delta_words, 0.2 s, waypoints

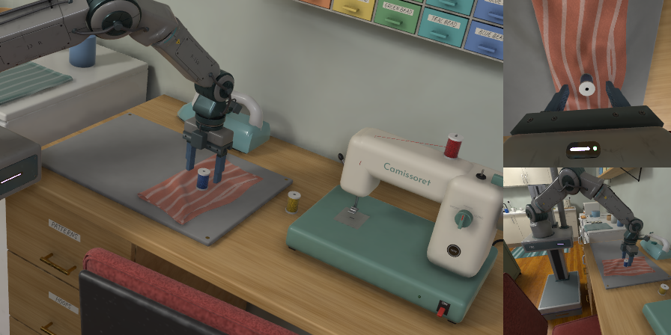R -2 825 1483, 0 100 0, 83 0 -56, 71. Camera 885, 6 47 88, 99 -13 0

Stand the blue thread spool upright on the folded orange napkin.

R left 6 up 39 near 3 tipleft 1 open 7
